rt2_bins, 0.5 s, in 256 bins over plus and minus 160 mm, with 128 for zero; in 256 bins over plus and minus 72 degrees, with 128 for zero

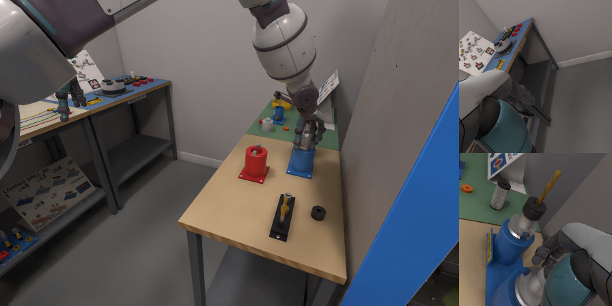R 495 -938 128, -1 1 -100, 42 -91 -1, 85, tips 21 5 153, 34 110 155, 9 111 154. L 590 -117 272, 0 0 -100, -100 0 0, 119, tips 21 13 152, 30 -130 154, 6 -130 154. Base. Camera -214 -481 538, 84 -18 -51, -20 -98 2

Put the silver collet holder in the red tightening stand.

0 128 128 128 128 128 128 100 128 135 128 128 124 128 128 124 128 128 128 128 128 128 128 0 128 128 128 128 128 128 128 128 128 128 128 128
